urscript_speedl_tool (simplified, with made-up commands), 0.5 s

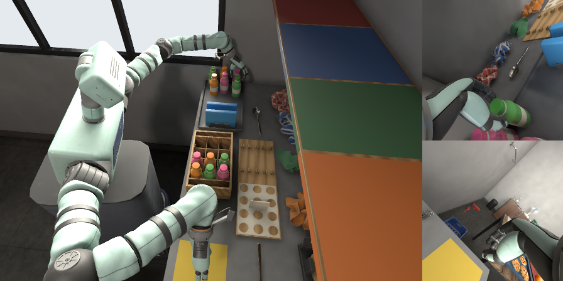R -16 703 125, -1 99 -14, -8 -14 -99, 11, tips 13 27 105, 18 51 105, 3 52 105. L 145 738 1035, 0 100 0, -94 0 35, 42, tips 12 -12 104, 18 -66 105, 4 -67 106. Base. Camera 1645, 1 77 63, 100 -1 0

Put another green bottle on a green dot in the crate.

right: speedl(in_tool([0.000, 0.000, 0.000, 0.00, 0.00, 0.00]), a=5)
right: rq_move(221)
right: set_thumb([0.000, 0.000, 0.000])
right: set_index([0.000, 0.000, 0.000])
right: set_middle([0.000, 0.000, 0.000])
left: speedl(in_tool([0.002, -0.002, 0.003, 0.00, 0.00, 0.00]), a=5)
left: rq_move(122)
left: set_thumb([0.000, 0.000, 0.000])
left: set_index([0.000, 0.000, 0.000])
left: set_middle([0.000, 0.000, 0.000])
set_base([0.000, 0.000, 0.000])
